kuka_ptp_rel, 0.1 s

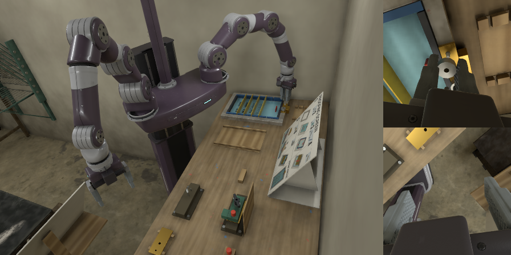R joints 43 24 7 115 0 34 -43, 322 -432 297, 0 0 -100, 0 -100 0, 94. L joints 81 54 32 70 0 25 13, 129 614 78, 0 -1 -100, 100 6 0, 24. Torso joints 892. Base. Camera 956 -471 904, -71 39 -59, 57 81 -15

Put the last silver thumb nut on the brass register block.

L: PTP_REL {A1 -0.09, A2 0.73, A3 -0.20, A4 -0.61, A5 0.00, A6 0.07, A7 0.09}
L: GRIP(0.4)
